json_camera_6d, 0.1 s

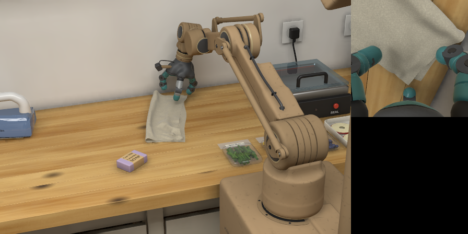R 4 -97 2111, -21 89 41, -2 -42 91, 84, tips 0 -51 120, 43 25 120, -49 28 120. Camera 885, -4 -90 -44
{"arm": {"position": [0.004, -0.097, 2.111], "rotation": [-0.978, -0.183, -0.104, -0.018, -0.422, 0.907], "gripper": 0.084, "thumb": [0.000, -0.051, 0.120], "index": [0.043, 0.025, 0.120], "middle": [-0.049, 0.028, 0.120]}}

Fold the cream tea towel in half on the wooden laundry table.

{"arm": {"position": [0.002, -0.096, 2.106], "rotation": [-0.973, -0.147, -0.179, -0.097, -0.442, 0.892], "gripper": 0.103, "thumb": [0.000, -0.063, 0.120], "index": [0.054, 0.032, 0.120], "middle": [-0.055, 0.032, 0.120]}}
